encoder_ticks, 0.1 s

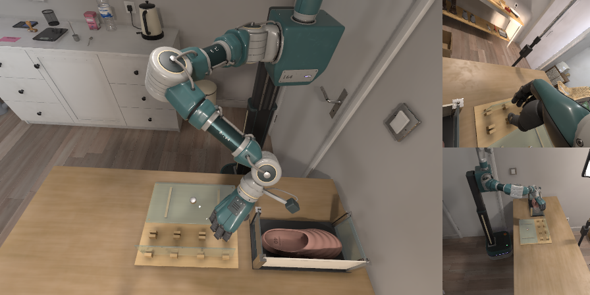R joints 101 52 -124 106 51 -80 117, 556 -293 198, 2 -5 -100, 60 -79 5, 21, tips 15 29 124, 21 65 125, 5 65 125, -13 65 121, -27 67 109. Torso joints 798. Base. Camera 738 -377 802, -62 13 -77, 14 99 5
3194,2636,642,3252,2625,1139,3384,21,15,29,124,21,65,125,5,65,125,-13,65,121,-27,67,109,798,0,0,2048

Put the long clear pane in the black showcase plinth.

3209,2737,636,3263,2573,1268,3204,21,15,28,125,21,65,126,5,65,125,-13,65,121,-27,67,109,795,0,0,2048
